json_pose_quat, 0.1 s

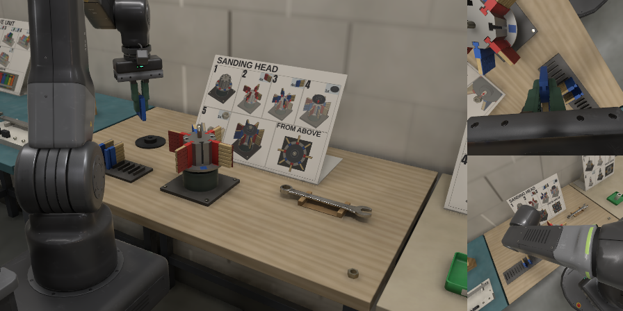R 474 174 207, 0 0 -100, -80 60 0, 11. Base. Camera -416 -582 603, 79 44 -42, 49 -87 1
{"arm": {"position": [0.474, 0.174, 0.207], "rotation": [0.001, -0.447, 0.895, 0.000], "gripper": 0.011}, "base": [0.000, 0.000, 0.000]}

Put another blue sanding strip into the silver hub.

{"arm": {"position": [0.474, 0.162, 0.216], "rotation": [0.001, -0.513, 0.858, -0.001], "gripper": 0.000}}
